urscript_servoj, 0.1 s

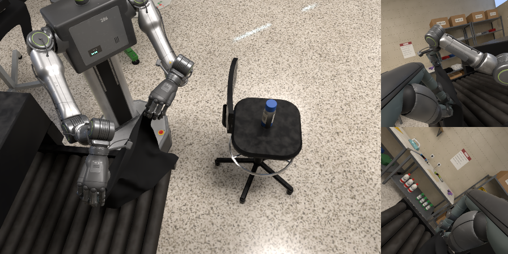R joints 62 19 76 -26 -95 23, 865 -401 1170, 16 -42 -90, 78 -50 37, 0, tips 14 48 148, 26 58 149, 5 57 149, -15 58 145, -33 59 130. L joints 48 1 104 59 -89 -2, 635 -59 1145, -6 -60 -80, -52 70 -49, 0, tips 17 -46 149, 26 -60 149, 5 -58 150, -15 -57 145, -33 -60 130. Torso joints 748. Camera 1396 -335 2145, -48 30 -82, 61 79 -7
servoj([1.0820, 0.3358, 1.3294, -0.4452, -1.6517, 0.3995]) # right
rq_move(255) # right
set_thumb([0.014, 0.048, 0.148]) # right
set_index([0.026, 0.058, 0.149]) # right
set_middle([0.005, 0.057, 0.149]) # right
set_ring([-0.015, 0.058, 0.145]) # right
set_little([-0.033, 0.059, 0.130]) # right
servoj([0.8318, 0.0188, 1.8098, 1.0347, -1.5525, -0.0427]) # left
rq_move(255) # left
set_thumb([0.017, -0.046, 0.149]) # left
set_index([0.026, -0.060, 0.149]) # left
set_middle([0.005, -0.058, 0.150]) # left
set_ring([-0.015, -0.057, 0.145]) # left
set_little([-0.033, -0.060, 0.130]) # left
set_torso([0.748])

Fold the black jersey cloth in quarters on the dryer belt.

servoj([1.1510, 0.3745, 1.2632, -0.2579, -1.5525, 0.3536]) # right
rq_move(254) # right
set_thumb([0.019, 0.065, 0.142]) # right
set_index([0.024, 0.050, 0.146]) # right
set_middle([0.005, 0.054, 0.148]) # right
servoj([0.9155, 0.0356, 1.8701, 0.8532, -1.6281, 0.1078]) # left
set_thumb([0.019, -0.066, 0.143]) # left
set_index([0.024, -0.051, 0.146]) # left
set_middle([0.005, -0.052, 0.147]) # left
set_little([-0.032, -0.060, 0.130]) # left
